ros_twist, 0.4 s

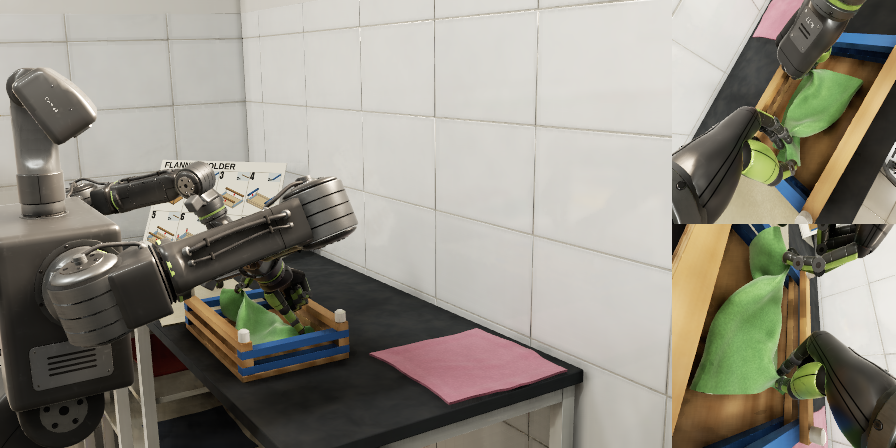R 465 87 50, 36 -22 -91, 50 87 -1, 0, tips 11 39 125, 16 54 126, 6 45 63, -10 43 56, -22 42 51. L 396 251 106, -20 10 -97, -85 48 22, 22, tips 15 -28 124, 24 -66 126, 6 -65 125, -10 -40 66, -21 -40 59. Base. Camera -138 -1168 549, 47 85 -21, 87 -49 -3

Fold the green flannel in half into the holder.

right_twist: {linear: {x: 0.000, y: -0.016, z: 0.001}, angular: {x: 0.00, y: 0.00, z: 0.00}}
right_gripper: {position: 0.001}
right_thumb: {thumb_x: 0.000, thumb_y: 0.000, thumb_z: 0.000}
right_index: {index_x: 0.000, index_y: 0.000, index_z: 0.000}
right_middle: {middle_x: 0.000, middle_y: 0.000, middle_z: 0.000}
right_ring: {ring_x: 0.000, ring_y: 0.000, ring_z: 0.000}
right_little: {little_x: 0.000, little_y: 0.000, little_z: 0.000}
left_twist: {linear: {x: -0.016, y: 0.005, z: -0.035}, angular: {x: 0.14, y: 0.13, z: -0.63}}
left_gripper: {position: 0.022}
left_thumb: {thumb_x: 0.000, thumb_y: 0.000, thumb_z: 0.000}
left_index: {index_x: 0.000, index_y: 0.000, index_z: 0.000}
left_middle: {middle_x: 0.000, middle_y: 0.000, middle_z: 0.000}
left_ring: {ring_x: 0.000, ring_y: 0.000, ring_z: 0.000}
left_little: {little_x: 0.000, little_y: 0.000, little_z: 0.000}
cmd_vel: {linear: {x: 0.000, y: 0.000}, angular: {z: 0.000}}
